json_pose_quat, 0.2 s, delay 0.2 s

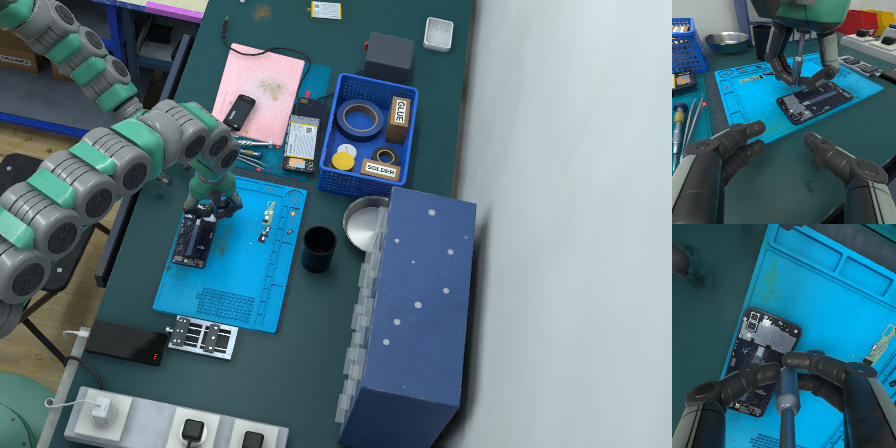R 663 161 40, 0 -1 -100, 100 -1 0, 2, tips 0 -11 130, 12 7 130, -12 11 131. L 611 279 51, 47 -72 -51, -84 -54 0, 40, tips 0 29 145, 12 -28 146, -12 -28 147. Camera 455 -762 1531, 26 48 -84, 95 -29 13
{"right": {"position": [0.663, 0.161, 0.040], "rotation": [0.002, 0.710, 0.704, -0.003], "gripper": 0.002, "thumb": [0.000, -0.011, 0.130], "index": [0.012, 0.007, 0.130], "middle": [-0.012, 0.011, 0.131]}, "left": {"position": [0.611, 0.279, 0.051], "rotation": [0.234, 0.764, -0.417, 0.433], "gripper": 0.040, "thumb": [0.000, 0.029, 0.145], "index": [0.012, -0.028, 0.146], "middle": [-0.012, -0.028, 0.147]}}

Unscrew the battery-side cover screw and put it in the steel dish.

{"right": {"position": [0.664, 0.158, 0.037], "rotation": [0.000, 0.591, 0.807, -0.008], "gripper": 0.000, "thumb": [0.000, -0.007, 0.128], "index": [0.012, 0.006, 0.129], "middle": [-0.012, 0.009, 0.129]}}
